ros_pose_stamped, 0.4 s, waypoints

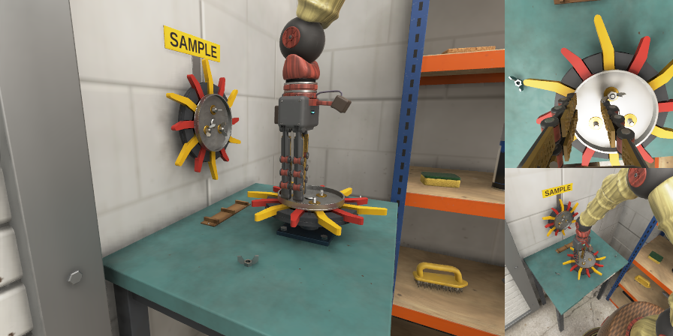R 558 -155 107, 0 0 -100, -14 -99 0, 35. Base. Camera 430 372 260, 39 -90 -21, -92 -40 0
pose: {position: {x: 0.5580, y: -0.1552, z: 0.1069}, orientation: {x: 0.998, y: -0.069, z: 0.001, w: 0.002}}
gripper: {position: 0.0346}
base: {forward: 0.0000, left: 0.0000, turn_left: 0.000}

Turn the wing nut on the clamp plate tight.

pose: {position: {x: 0.5744, y: -0.1738, z: 0.1206}, orientation: {x: 0.998, y: -0.069, z: 0.001, w: 0.000}}
gripper: {position: 0.0344}
